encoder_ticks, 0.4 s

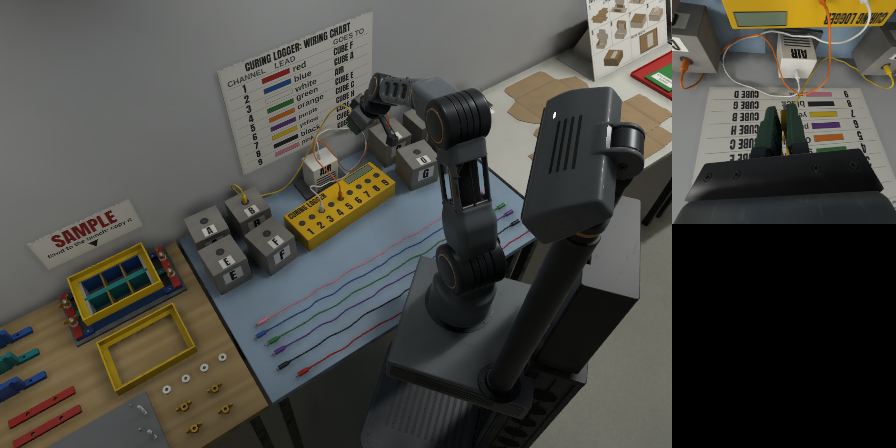R joints 49 19 102 25 34 -48, 437 -368 286, 47 -17 -87, 34 94 -1, 11. Torso joints 549. Base. Camera 79 667 1242, 24 -57 -78, -94 -34 -4
2609,2268,3213,2338,2437,1503,11,549,0,0,2048

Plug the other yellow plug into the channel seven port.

2619,2332,3316,2513,2300,1298,0,549,0,0,2048
